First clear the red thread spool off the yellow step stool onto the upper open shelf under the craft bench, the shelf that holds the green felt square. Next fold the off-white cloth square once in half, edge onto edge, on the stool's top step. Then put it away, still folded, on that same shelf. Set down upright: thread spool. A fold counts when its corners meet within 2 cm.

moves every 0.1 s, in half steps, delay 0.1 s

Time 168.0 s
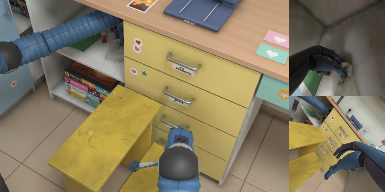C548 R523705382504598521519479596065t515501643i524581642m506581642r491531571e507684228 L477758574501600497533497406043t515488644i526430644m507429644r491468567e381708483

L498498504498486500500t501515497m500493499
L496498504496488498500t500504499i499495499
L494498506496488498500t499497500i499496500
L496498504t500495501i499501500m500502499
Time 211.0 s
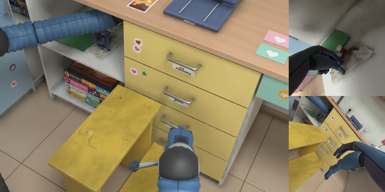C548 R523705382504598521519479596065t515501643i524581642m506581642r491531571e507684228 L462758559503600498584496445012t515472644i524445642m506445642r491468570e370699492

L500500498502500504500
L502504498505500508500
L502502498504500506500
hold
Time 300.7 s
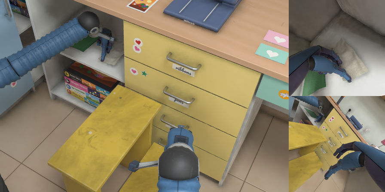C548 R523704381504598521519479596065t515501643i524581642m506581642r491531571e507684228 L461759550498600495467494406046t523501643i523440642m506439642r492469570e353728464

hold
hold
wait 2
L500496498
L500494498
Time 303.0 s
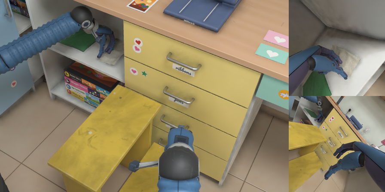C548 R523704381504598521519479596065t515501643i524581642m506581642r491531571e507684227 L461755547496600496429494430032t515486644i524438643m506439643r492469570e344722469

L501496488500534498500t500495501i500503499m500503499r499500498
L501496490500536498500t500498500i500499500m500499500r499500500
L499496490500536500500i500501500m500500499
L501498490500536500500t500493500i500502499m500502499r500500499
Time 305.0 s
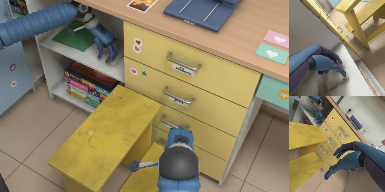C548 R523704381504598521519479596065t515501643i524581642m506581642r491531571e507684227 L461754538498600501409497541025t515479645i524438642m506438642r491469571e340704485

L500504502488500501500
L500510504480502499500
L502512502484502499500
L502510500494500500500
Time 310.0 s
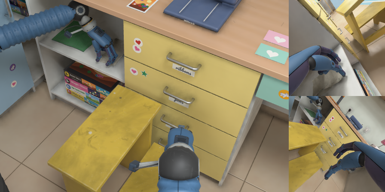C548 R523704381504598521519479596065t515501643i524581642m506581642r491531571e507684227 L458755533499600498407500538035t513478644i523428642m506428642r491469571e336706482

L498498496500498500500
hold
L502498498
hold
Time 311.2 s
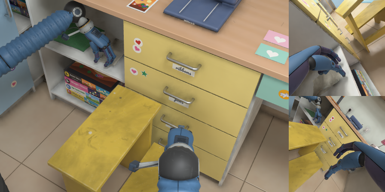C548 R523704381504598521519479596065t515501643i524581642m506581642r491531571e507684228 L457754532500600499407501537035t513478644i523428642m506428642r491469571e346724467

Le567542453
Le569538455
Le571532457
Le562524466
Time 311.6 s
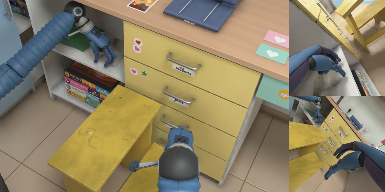C548 R523704381504598521519479596065t515501643i524581642m506581642r491531571e507684228 L457754532500600499407501537035t513478644i523428642m506428642r491469571e360734456

hold
hold
hold
hold
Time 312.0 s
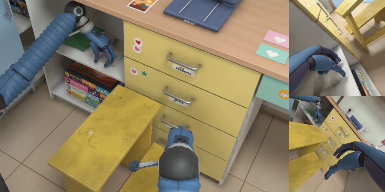C548 R523704381504598521519479596065t515501643i524581642m506581642r491531571e507684228 L457754532500600499407500537035t513478644i523428642m506428642r491469571e368737452

hold
L500492502502484498500t502505500i501502500m500503500
L498486504502470498500i501504500m500506500
L498488504500464498500i501504500
L498492504500464498500i500505500e512518467
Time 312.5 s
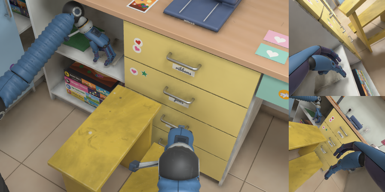C548 R523704381504598521519479596065t515501643i524581642m506581642r491531571e507684228 L457753532501600500404501526036t514482644i524430642m506431643r491469571e368739449

L498496502502464498500t500497500i500501500m500501499r500500499e514518463
L500496502502462500500t500493501i500501500m500503499r500500497
L500496504502462500500t500501500i500501500m500501500r501500500
L498496504502462500500
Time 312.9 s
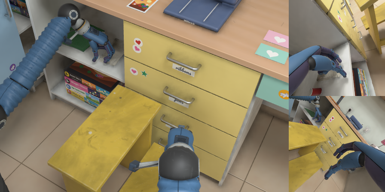C548 R523704381504598521519479596065t515501643i524581642m506581642r491531571e507684228 L457752533502600500400502499031t515480645i524433642m506435642r491469570e370742442

L498498502502462500500t500504499m500499500r500500502
L500496504502464500500m500499500e522514466
L500498504500464500500
L500496504500462500500
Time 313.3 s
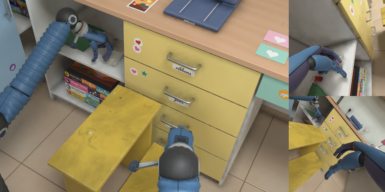C548 R523704381504598521519479596065t515501643i524581642m506581642r491531571e507684228 L456752534502600501404503472032t515482644i524434642m506435642r491469571e373745434

L498498502502462500500t500501500
L498496504502462500500
L500498504502464500500
L500496504502464500500e536506469
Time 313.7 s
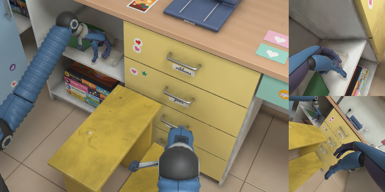C548 R523704381504598521519479596065t515501643i524581642m506581642r491531571e507684228 L456752535503600502416503446033t515482644i524434642m506435642r491469571e378748427

L500496502502462502500e526506476
L500496502500462502500e497504492
L498498504500462500500e482502503
L498496504502464500500e478500507
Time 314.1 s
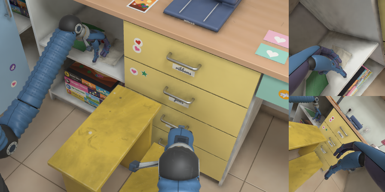C548 R523704381504598521519479596065t515501643i524581642m506581642r491531571e507684228 L456752536502600503434503425033t515483644i524434642m506435642r491469571e382749422

L500496504502464500500e498500498
L500496504502462500500e502500500
L500498502500462500500e498498504
L498498502500464500500
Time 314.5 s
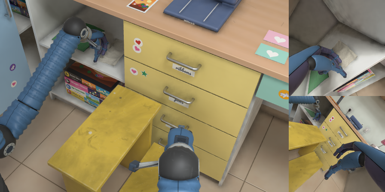C548 R523704381504598521519479596065t515501643i524581642m506581642r491531571e507684228 L455752538502600504454504411033t515483644i524434642m506435642r491469571e381749422

L500496504502470500500e522498495
L502496502502478500500e504498506
L500498500500488502500
L500498500500496502500
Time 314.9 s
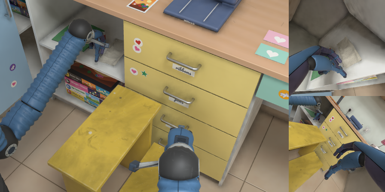C548 R523704381504598521519479596065t515501643i524581642m506581642r491531571e507684228 L455752538502600505479505402033t515483644i524434642m506435642r491469571e383749422

hold
hold
L489496485500498500500t500502500i500498500m500498500e485504493
L478496469500494500500t500506500i500495500m500494500e459508493
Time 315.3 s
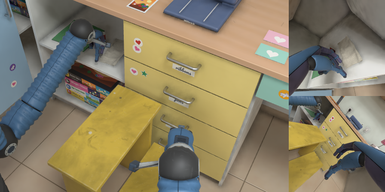C548 R523704381504598521519479596065t515501643i524581642m506581642r491531571e507684228 L455752539501600505481505402033t515483644i524434642m506435642r491469571e383749423

L471496458500492500500t500509499i500492500m500491500e439508492
L467494456500490500500t500510499i500490500m500490500e445508484
L465492452500490500500t500511499i500489500m500490500e437506488
L465490452500490500500t500511498i500489500m500490500e435504488
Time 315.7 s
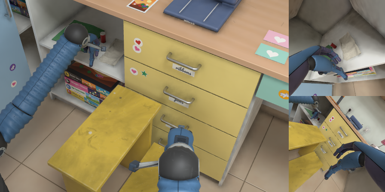C548 R523704381504598521519479596065t515501643i524581642m506581642r491531571e507684228 L449751531501600505486505401050t515491644i524426642m506426642r491469571e373751420

L461484451500492500500t500511498i500489500m500489500e450506479
L459478451500492500500t500511498i500490500m500489500e451504483
L459480455498492502500t500511501i500490500m500489500e438498498
L465478460498492500500t500511500i500490500m500489500e450496499
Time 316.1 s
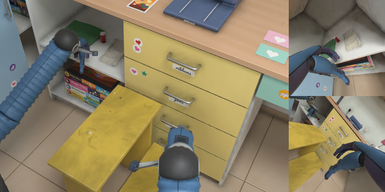C548 R523704381504598521519479596065t515501643i524581642m506581642r491531571e507684228 L440748521501600506493506400078t515505642i524412642m506412642r491469571e360752416

L474482470498494500500t500512499i500489500m500489500
L480490477500496502500t500512497i500489500m500490500
L489492487500498502500t501511497i500489500m500490500
Lt501509497i500492500m500492500
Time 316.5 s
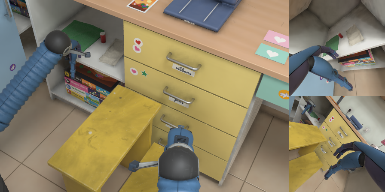C548 R523704381504598521519479596065t515501643i524581642m506581642r491531571e507684228 L434745514501600506497506400106t515519642i524398642m506397642r491469571e353752414

Li500495500
Lt500502499
Lm500499500
hold
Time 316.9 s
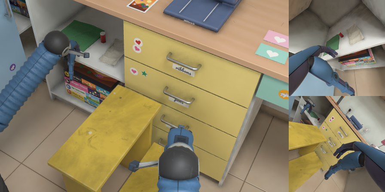C548 R523704381504598521519479596065t515501643i524581642m506581642r491531571e507684228 L433745513500600505498505400116t515527639i524389642m506390642r491469571e352752414

L502498500
hold
hold
L504498500
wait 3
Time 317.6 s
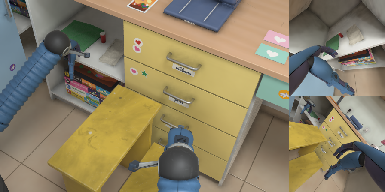C548 R523704381504598521519479596065t515501643i524581642m506581642r491531571e507684228 L434745514500600505498505400116t515527639i524389642m506389642r491469571e353752414

hold
hold
hold
hold
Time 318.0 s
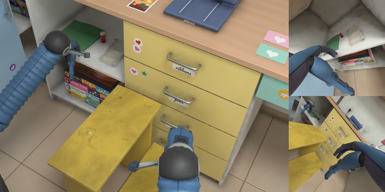C548 R523704381504598521519479596065t515501643i524581642m506581642r491531571e507684228 L434745514500600505498505400116t515527639i524389642m506389642r491469571e353752414

hold
hold
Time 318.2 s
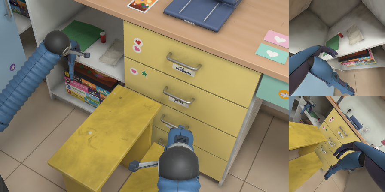C548 R523704381504598521519479596065t515501643i524581642m506581642r491531571e507684228 L434745514500600505498505400116t515527639i524389642m506389642r491469571e353752414

hold
hold
hold
hold
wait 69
done
